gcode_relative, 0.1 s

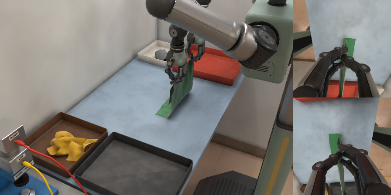R 387 -119 228, 0 0 -100, -100 2 0, 0, tips 0 -10 145, 23 -1 144, 0 9 147, -23 -2 145. L 392 120 228, 0 0 -100, 100 -2 0, 0, tips 0 6 145, 23 6 144, 0 -11 148, -23 2 145. Base. Camera -25 1227 933, 37 -74 -56, -89 -45 0

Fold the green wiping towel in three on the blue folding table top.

T1 G91 G1 X0.0 Y0.0 Z0.0 A0.0 B0.0 C0.0 S0.0
